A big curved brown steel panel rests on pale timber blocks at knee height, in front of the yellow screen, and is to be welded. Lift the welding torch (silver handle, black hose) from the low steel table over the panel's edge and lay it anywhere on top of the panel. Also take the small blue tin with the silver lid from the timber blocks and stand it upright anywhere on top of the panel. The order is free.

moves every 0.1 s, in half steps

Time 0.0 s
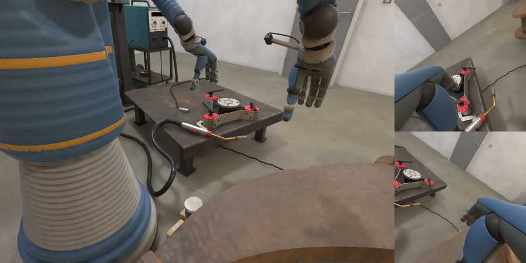C530 R593574426505600500567497574154t526483696i537667699m507668700r478668694e529412406 L517590534501600498437499422154t526517696i537333699m507332700r478331694e414453545

R498496500 L498496500
E510493
E535475
R496496500 E568451
E594433
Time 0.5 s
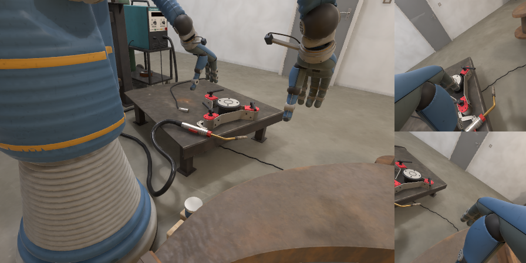C530 R593574426504600500567497575154t526483696i537667699m507668700r478668694e529412406 L517590534501600498437499422154t526517696i537333699m507332700r478331694e414453545

E600428
E583440
E552462
hold
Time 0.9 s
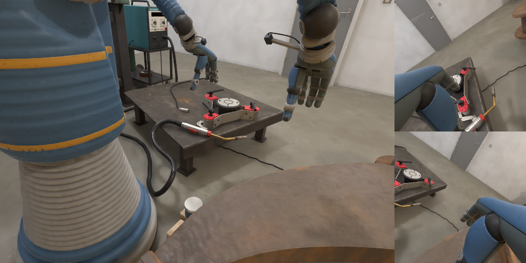C530 R593574426504600500567497575154t526483696i537667699m507668700r478668694e529412406 L517590534501600498437499422154t526517696i537333699m507332700r478331694e414453545

hold
hold
hold
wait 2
L480492509500506500500
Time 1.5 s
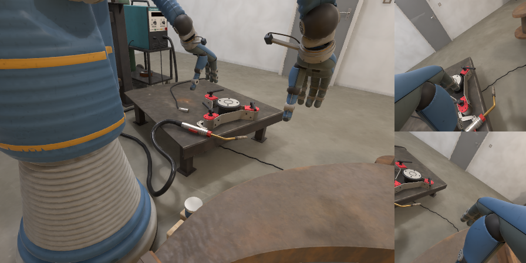C530 R593574426504600500567497575154t526483696i537667699m507668700r478668694e529412406 L517590534501600498437499422154t526517696i537333699m507332700r478331694e414453545

L459484519500512500500
L430474539500522500500
L410468552498530499500
L396466560498534499500
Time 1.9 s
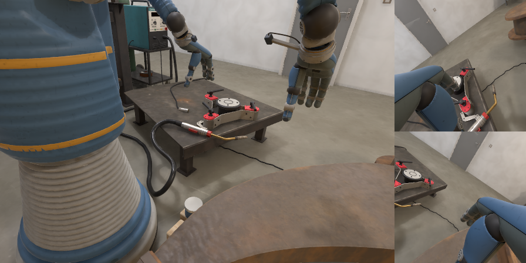C530 R593574426504600500567497575154t526483696i537667699m507668700r478668694e529412406 L508587539501600499429500430154t527517696i537333698m507332700r478331694e405448552

L390464561497536501500e379460575
L388464561499536502500e376462566
L389464563498536503500e374462557
L389464563498534503500e377460545
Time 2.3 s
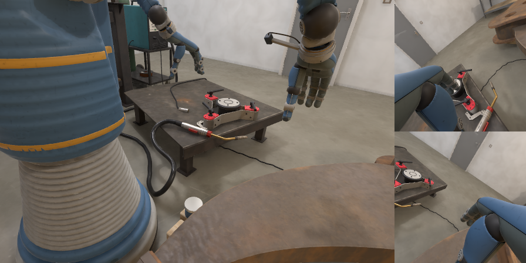C530 R593574426504600500567497575154t526483696i537667699m507668700r478668694e529412406 L491581548502600499415501447154t527517696i537333698m507332700r478331694e383441564

L389464563498534503500e380456533
L387464563498534503500e386450520
L387464563499536502500
L388464561499534502500
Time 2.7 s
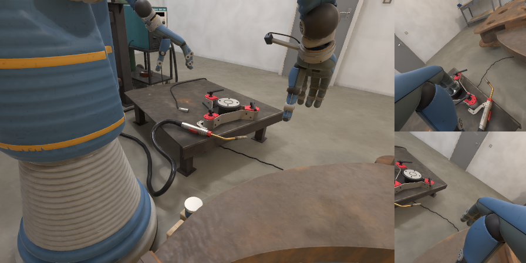C530 R593574426504600500567497575154t526483696i537667699m507668700r478668694e529412406 L473576558501600498406501466154t526517696i537333698m507332700r478331694e360434570

L389462563501534503500
L389464563500534504500
L390462565500534504500
L388464564500534504500
